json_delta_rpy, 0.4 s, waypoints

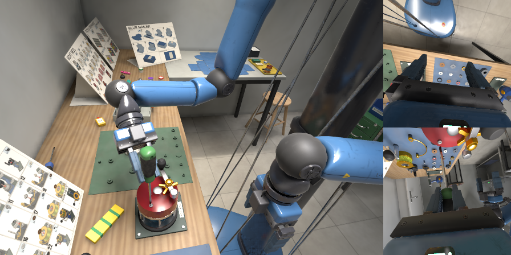R 406 68 242, -27 80 -54, -95 -32 0, 26. L 160 202 192, 0 0 -100, 0 100 0, 94. Base. Camera 407 399 645, -22 -76 -61, -97 21 9

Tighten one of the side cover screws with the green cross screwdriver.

{"right": {"position": {"x": -0.9, "y": -0.3, "z": -9.9}, "rotation": {"roll": 0.0, "pitch": 0.0, "yaw": -1.3}, "grip": 0.00}, "left": {"position": {"x": -0.5, "y": -0.1, "z": 0.1}}, "base": {"forward": -0.1, "left": 0.0, "turn_left": 0.0}}
